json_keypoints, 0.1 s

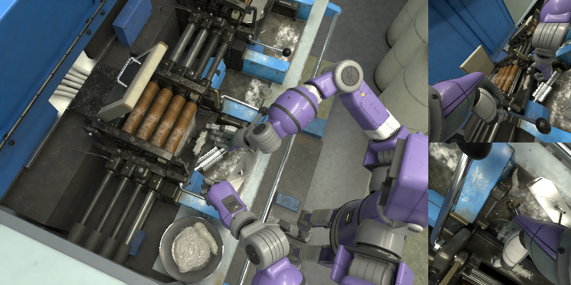R 581 -41 104, 99 1 -13, -13 0 -99, 33, tips 15 24 124, 24 71 126, 6 71 124, -10 40 65. L 471 186 251, 47 1 -88, -68 63 -36, 20, tips 16 -30 123, 24 -65 125, 6 -66 125, -10 -40 65. Base. Camera 385 346 1067, 16 -34 -93, -92 -40 -1
{"right": {"points": [462.4, -43.1, 120.5, 584.9, -41.3, 130.6, 577.8, -41.4, 78.3], "thumb": [15.0, 23.5, 123.9], "index": [23.8, 71.4, 125.6], "middle": [6.3, 71.3, 124.4], "ring": [-9.9, 39.9, 64.6]}, "left": {"points": [414.8, 185.7, 356.6, 457.5, 199.2, 243.5, 485.1, 173.6, 258.0], "thumb": [15.6, -30.1, 123.4], "index": [23.5, -64.9, 125.1], "middle": [6.3, -66.1, 124.6], "ring": [-10.3, -40.1, 65.2]}, "base": [0.0, 0.0, 0.000]}

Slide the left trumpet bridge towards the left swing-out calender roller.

{"right": {"points": [458.8, -42.1, 122.2, 581.6, -40.3, 129.9, 572.9, -40.4, 76.1], "thumb": [14.9, 23.2, 123.9], "index": [24.0, 71.0, 125.6], "middle": [6.3, 74.1, 125.2], "ring": [-9.9, 40.0, 65.1]}, "left": {"points": [418.6, 180.6, 356.0, 458.1, 195.7, 241.4, 490.3, 167.2, 258.0], "thumb": [14.8, -25.8, 124.3], "index": [23.2, -67.2, 125.0], "middle": [6.3, -67.2, 125.5], "ring": [-10.3, -40.5, 65.9]}, "base": [-0.1, 0.0, 0.000]}
